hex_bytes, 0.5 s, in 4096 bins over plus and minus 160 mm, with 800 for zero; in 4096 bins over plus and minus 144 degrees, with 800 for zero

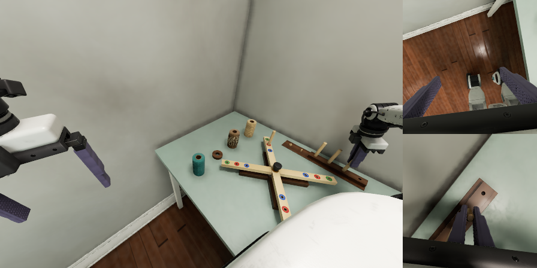R 691 488 391, 22 97 -9, -35 0 -94, 13. L -277 273 134, 0 100 0, 87 0 50, 128. Base. Head -30 39. Camera 569, 0 63 78, 100 0 0

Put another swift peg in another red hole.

7B989E5F48028027F9FEF800800800800800800000800800800800800
